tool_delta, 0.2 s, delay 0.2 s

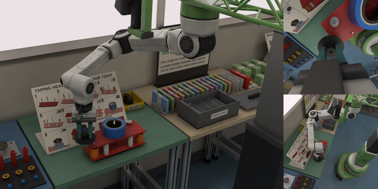R -208 790 1165, -1 100 0, 100 1 10, 32. Base. Camera 931, 2 46 89, 100 -4 0

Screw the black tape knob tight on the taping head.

R540554468499500400468 B500500500
